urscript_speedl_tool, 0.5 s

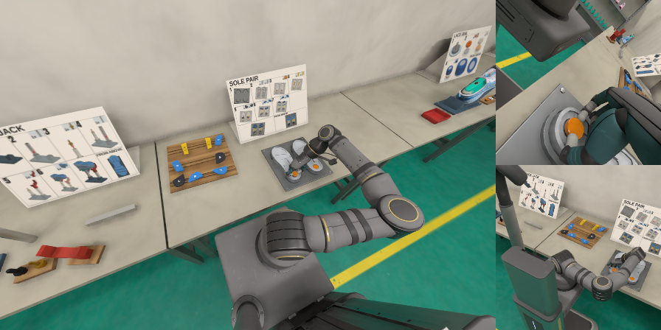R 204 616 391, 0 100 0, -94 0 -34, 12, tips 14 22 90, 15 55 91, 6 38 52. Base. Head -23 54. Camera 643, 0 81 58, 100 0 0

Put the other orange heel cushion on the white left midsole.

speedl(in_tool([0.000, 0.001, 0.005, 0.00, 0.00, 0.00]), a=5)
rq_move(255)
set_thumb([0.000, 0.000, 0.000])
set_index([0.000, 0.000, 0.000])
set_middle([0.000, 0.000, 0.000])
set_base([0.000, 0.000, 0.000])
set_head([0.00, 0.00])
